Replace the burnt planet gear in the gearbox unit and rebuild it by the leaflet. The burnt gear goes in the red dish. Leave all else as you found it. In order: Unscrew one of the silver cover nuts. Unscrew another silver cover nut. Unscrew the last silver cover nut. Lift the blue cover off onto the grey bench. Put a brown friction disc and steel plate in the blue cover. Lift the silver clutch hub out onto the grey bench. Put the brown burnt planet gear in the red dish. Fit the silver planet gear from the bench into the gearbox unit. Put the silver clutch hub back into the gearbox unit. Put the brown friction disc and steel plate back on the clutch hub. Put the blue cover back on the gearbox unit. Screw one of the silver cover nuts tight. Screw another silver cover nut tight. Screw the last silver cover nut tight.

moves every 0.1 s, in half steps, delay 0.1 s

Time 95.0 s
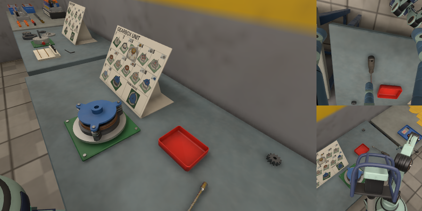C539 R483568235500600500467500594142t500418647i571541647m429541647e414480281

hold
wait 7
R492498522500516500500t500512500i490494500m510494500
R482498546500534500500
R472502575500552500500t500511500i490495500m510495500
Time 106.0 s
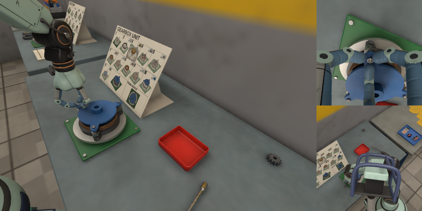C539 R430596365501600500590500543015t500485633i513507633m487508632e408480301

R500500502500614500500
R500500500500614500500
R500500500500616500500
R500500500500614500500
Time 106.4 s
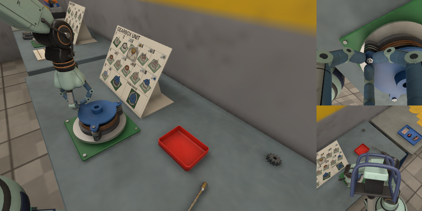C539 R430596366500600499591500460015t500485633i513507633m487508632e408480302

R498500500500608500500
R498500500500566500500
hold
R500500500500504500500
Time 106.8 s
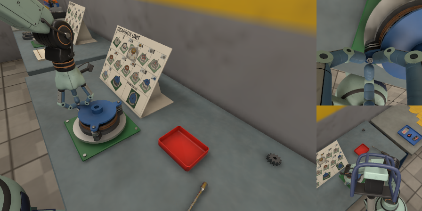C539 R430596366500600499551500414015t500485633i513507633m487508632e408480302

hold
hold
R502498500500498498500t500505500i495497499m504498500
R502496498500494498500
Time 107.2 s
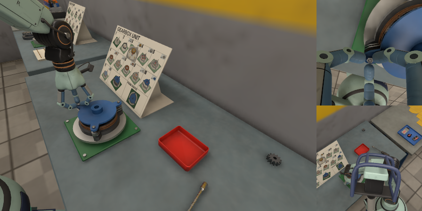C539 R430596366500600499550500414014t500485633i513507633m487508632e408480302

R502498498500484500500t500505500i495497500
R502500500500468502500t500505500i496498500m504498500
R500502500500436500500t500500499i501500500m504498500
R500502500500406500500t500500499i501500499m504498500
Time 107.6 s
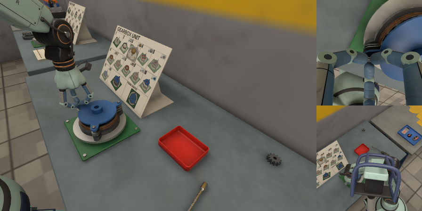C539 R430596366500600500566500425005t500489633i509506634m491505633e408480301

R500502500500392500500t500502499i497498498m501499499
R500500500500388500500t500504498i493496496m503498497
R500500500500386500500t500507496i491494494m506497494
R500502500500388500500i491494493m507496494
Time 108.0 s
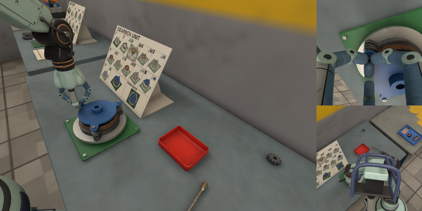C539 R430596366501600500600499496006t500489633i509506633m491505633e408480301

R500502500500386500500
R500500500500386500500i491494494
R500500500498388500500t500506497
R500500500498388500500i491495494
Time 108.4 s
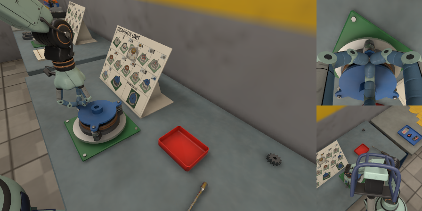C539 R430596366501600500569499572005t500490633i509505633m492506632e408480301

R500500500500386500500
R500502500500388500500
R500502500500388500500
R500500500500386500500
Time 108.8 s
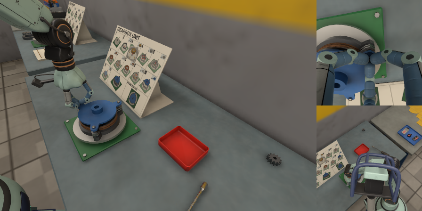C539 R431596366500600500490500600004t500490633i509505633m492506633e408480301

R500500498500388500500
R500500498500388500500
R500500498500388500500i491496494m507494494
R500500498500388500500
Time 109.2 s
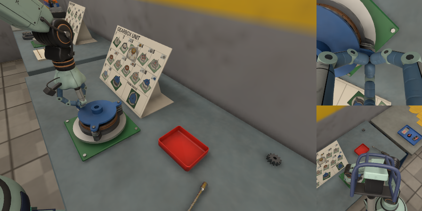C539 R431595366500600501419499558004t500490633i509505633m492506633e408480301

R500502498500388500500
R500502498500386500500
R500502498500386500500
R500502498500388500500
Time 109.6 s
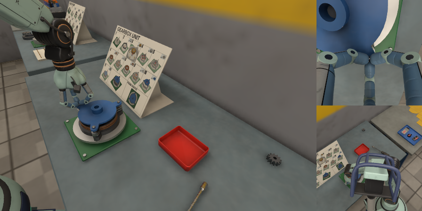C539 R431595366499600500402499478004t500490633i509505633m491506633e408480301

R500502498500386500500
R500502498500394500500
R500502498500436500500
R500502498500478500500
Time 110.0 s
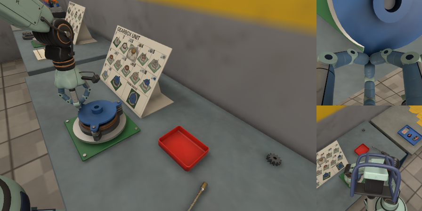C539 R430595366499600500446499416004t500490633i509505633m491506633e408480301

hold
Rt500505497i490497494m507493493
Rt500504498i493498496m506495495
Rt500501499i497499498m502498498
R500502498500504500500t500499500i501501500m499501500
R500502498500510500500t500497500i503502500m497502500
R500500500500522500500t500495500i505503500m495503500
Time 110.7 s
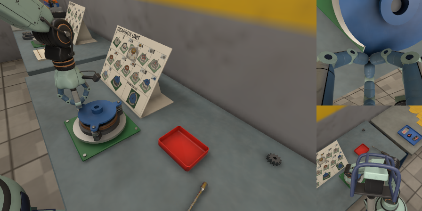C539 R430595366499600500450500414005t500490633i509505633m491506633e408480301

R500500500500558500500m496502500
R500500500500594500500
R500502500498610500500
R500500500498614500500
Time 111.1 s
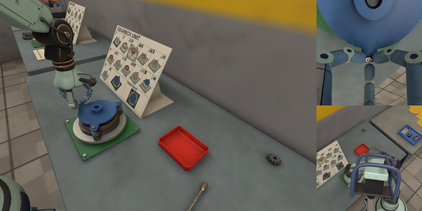C539 R430596366499600500419500441014t500485633i513508633m487508633e408480301

R500500500500612498500
R500500500500616498500
R500500500500614500500
R500500500500614500500
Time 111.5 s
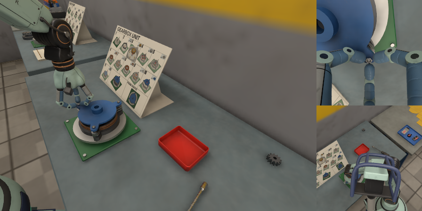C539 R431596366500600500403500523015t500485633i513508633m487508633e408480301

R500500500500614500500
R500500500500614500500
R500500500500614500500
R500500500500614500500
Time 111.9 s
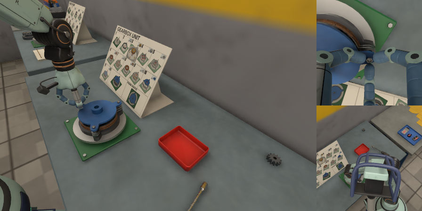C539 R431596366500600500454500589015t500485633i513508633m487508633e408480301

R500500500500614500500
R500500500500612500500
R500500500500612500500
R500500500500616500500
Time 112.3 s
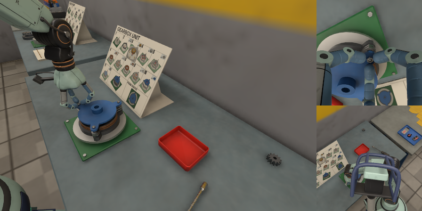C539 R430596365500600500537500593015t500485633i513508633m487508633e408480301

R500500500500614500500
R500500500500614500500
R500500502500614500500
R500500502500616500500
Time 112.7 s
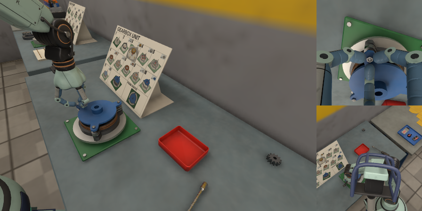C539 R430596365500600499594500533015t500485633i513508633m487508633e408480301

R500500500500614498500
R500500498500614498500
R498500498500612500500
R498500500500608500500
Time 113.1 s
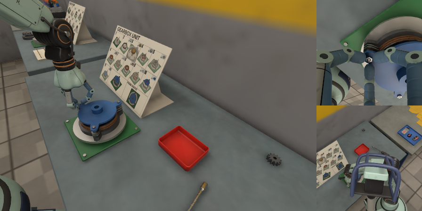C539 R430596366500600499586499450015t500485633i513508633m487508633e408480301

R500500500500568500500
R500500500500524500500
hold
hold
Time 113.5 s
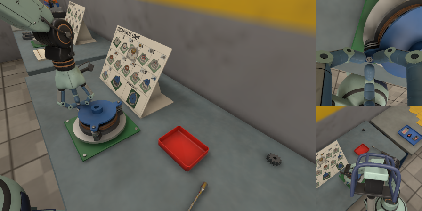C539 R430596366500600499550500413015t500485633i513508633m487508633e408480301

Rt500506500i495497500m504497500
R502500502500496500500
R502500502500484500500m504497500
R500500500500468500500t500505500i495497500m505497500
R500500500500434500500t500500499i495497500
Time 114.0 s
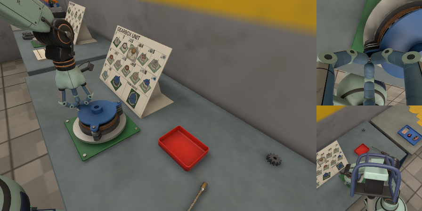C539 R430596366500600499554500416006t500490633i509506633m490506633e408480301

R500500498500404500500t500501499i498499499m502499499
R500502498500392500500t500503497i496497496m504498496
R500502500500388500500t500505497i495498495m505498495
R500502500500386500500t500505497i494497495
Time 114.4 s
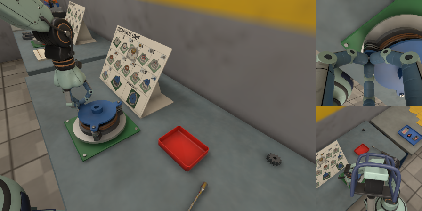C539 R430595366500600499593499464005t500489633i509505634m491505634e408480301

R502502500500388502500i493497495m506497496
R502502500500386502500t500506496i492496494m506496495
R502502498500388500500m507495494
R500502498500386500500
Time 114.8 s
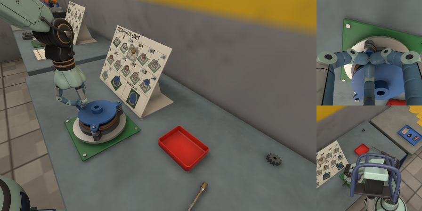C539 R430595366500600500589500546004t500490633i509505633m491505633e408480301

R500502500500386500500
R500502500500386500500
R500504500500388500500
R500504500500388500500
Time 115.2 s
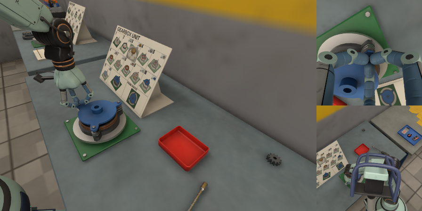C539 R430595366500600500522500597004t500490633i509505633m491506633e408480301

R500502500500388500500
R500502500500388500500
R500504500500386500500
R500502500500386500500
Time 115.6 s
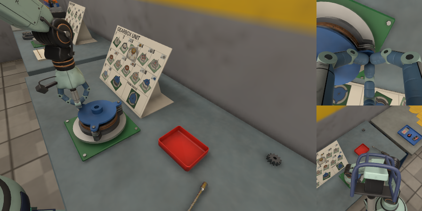C539 R431595366500600500442499582004t500490633i509505633m491506633e408480301

R500502500500386500500
R502502500500386500500
R502502500500388500500
R500502498500388500500
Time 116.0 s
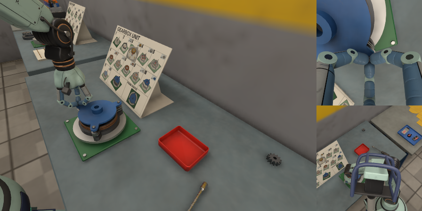C539 R431595366499600500402499520004t500490633i509505633m491506633e408480301

R500502498500388500500
R500502498500386500500
R500502498500394500500
R500502498500434500500
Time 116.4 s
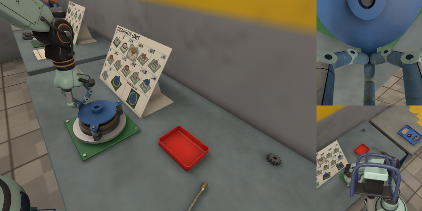C539 R430595366499600500427499432004t500490633i509505633m491505633e408480301

hold
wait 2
R500500500500500500500
Ri491497494m506494495
hold
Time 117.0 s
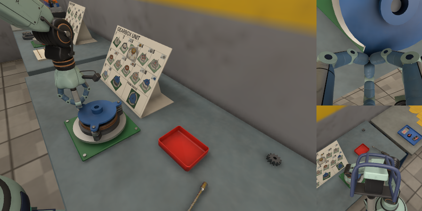C539 R430595366499600500450499413004t500490633i509505633m491505633e408480301

hold
R500502500500502500500t500503498i495498496m504496497
R502502500500504500500t500501500i499500500m501499500
R502502500500510500500t500498500i502501500m498501500
R502502500500520500500t500496500i504502500m496502500
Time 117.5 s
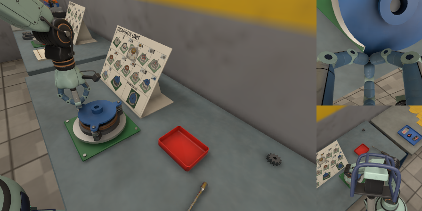C539 R430595366499600500448499414005t500490633i509505633m491506633e408480301

R502502500500556500500t500495500i505503500
R500500500500594500500m497502500
R500500500500612500500i502501500
R500500500500616500500
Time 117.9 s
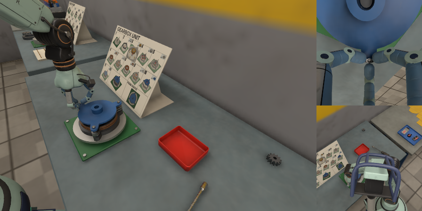C539 R431595366499600500413499451014t500485633i513507633m487508633e408480301

R500500500500614500500
R500500500500612500500
R500500498498612500500
R498500498498614500500
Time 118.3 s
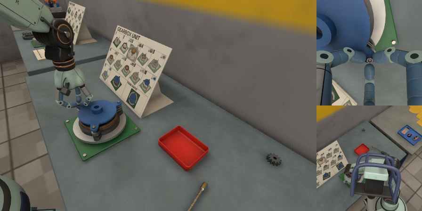C539 R431595366500600501406499533014t500485633i513507633m487508633e408480301

R500500500500616500500
R500500502500614500500
R500500502500612500500
R500502500500614500500
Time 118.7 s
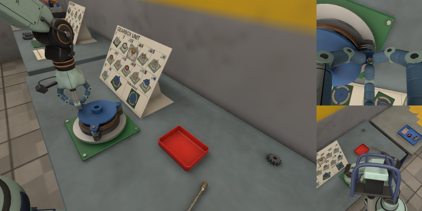C539 R431595366500600500464500593014t500485633i513507633m487508633e408480301

R500502500500616500500
R500500500500614500500
R500498500500612500500
R500500500500612500500
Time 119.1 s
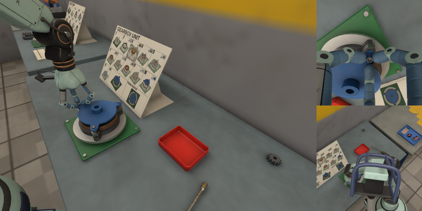C539 R431596365500600500548500588014t500485633i513507633m487508633e408480301

R500500500500614500500
R500498500500612500500
R500498500500614500500
R500500500500612500500
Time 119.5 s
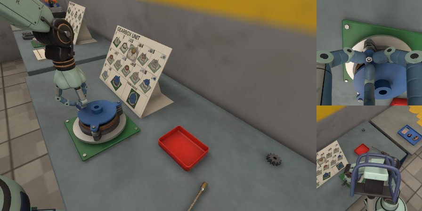C539 R430595366500600500598500522014t500485633i513507633m487508633e408480301

R500500500500616500500
R498500500500614500500
R500500500500614500500
R500500500500606500500
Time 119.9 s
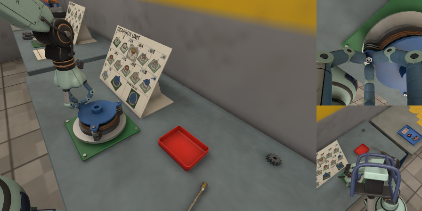C539 R430595366500600500580500440014t500485633i513507633m487508633e408480301

R500500500500566498500
R500500500500524498500
R500500500500504500500
hold
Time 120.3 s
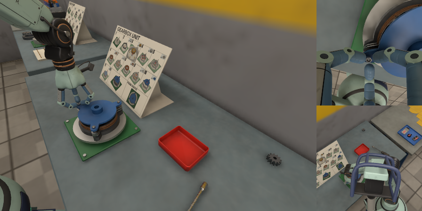C539 R430595366500600499550499413014t500485633i513507633m487508633e408480301

Rt500505500i495498500m504497500
R500502500500498500500
R498502500500494500500t500505500i495497500m504497500
R498500500500484500500i495497500m505497500
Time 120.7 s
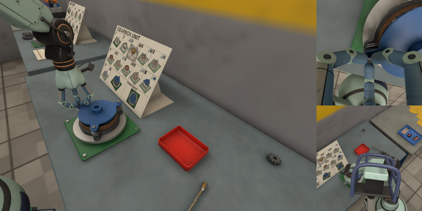C539 R430596366500600499550500414007t500489633i510506633m490506633e408480301

R500500500500468500500t500499500i495497500m501500500
R500500500500436500500t500502498i497498497m503498497
R500502500500404500500t500504497i495497495m505498495
R498502500500388500500
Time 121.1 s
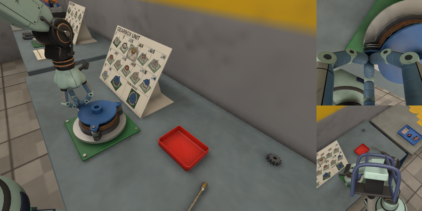C539 R430595366500600500578499437005t500489633i508505634m491505633e408480301

R500500500500390500500m505497496
R500500500500390500500t500504497i494496495m505496496
R500500500500386500500t500505497i493496495m506495496
R500500500500386500500i492496494m506495495
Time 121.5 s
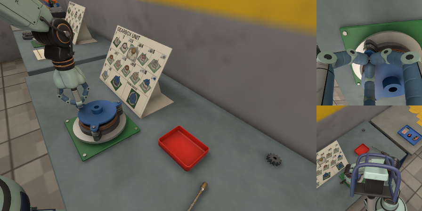C539 R430595366501600500599499516005t500490632i509505633m491506632e408480301

R500500500500386500500
R500500500498386500500
R500502500498388500500
R500502500500388500500
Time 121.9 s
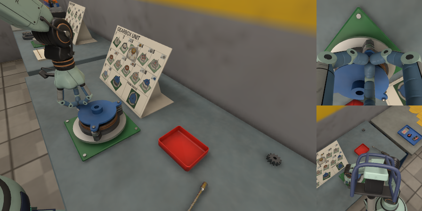C539 R430595366501600500552500585005t500490633i509505633m491506632e408480301

R500504500500386500500
R500504500500388500500
R500504498500386500500
R500504498500388500500
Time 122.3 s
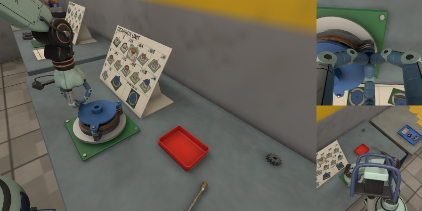C539 R431595366500600501471499596005t500490632i509505633m491506632e408480301

R500502498498384500500
R500502498498384500500
R500502498500388500500
R500502498500386500500
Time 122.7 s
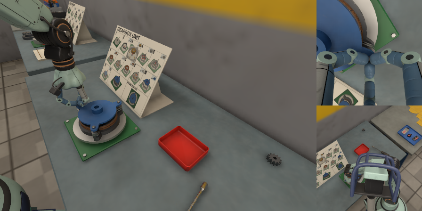C539 R431595366500600500414500550005t500490632i509505633m491506632e408480301

R502502498500388500500
R502502498500388500500m506494495
R502502498500386500500
R500502498500388500500
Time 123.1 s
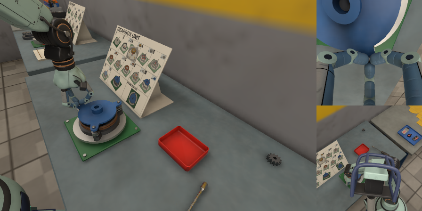C539 R430595366500600500409500459005t500490632i508505633m491506632e408480301

R500502498500392500500
R500502498500434500500
hold
hold
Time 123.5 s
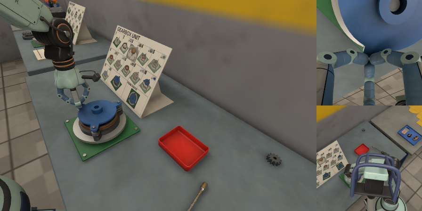C539 R430595366500600500450500413005t500490633i508505633m491506632e408479301

R500502498500500500500
hold
hold
Rt500504498i494497496m504495497
R500500498500506500500t500501499i498499499m501498499
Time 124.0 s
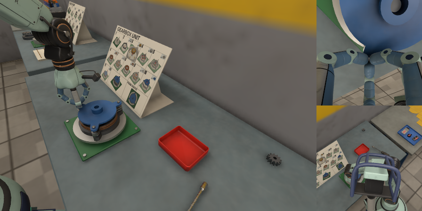C539 R430595366500600500451500413005t500490633i508505633m491505632e408479301

R500502498500510500500t500499500i501501500m499501500
R500502498500520500500t500497500i503502500m497502500
R500502500498558500500t500496500i504503500m496503500
R502500500498594500500m497502500
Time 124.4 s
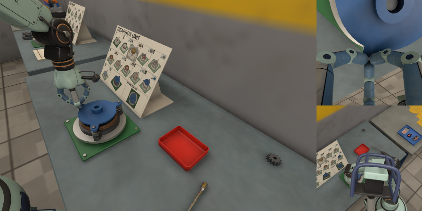C539 R430595366500600500444500417006t500488632i509505633m490506632e408479300

R502500500500610500500i503502500
R500500498500616500500
R500500500500614500500i501500500
R500500500500614498500
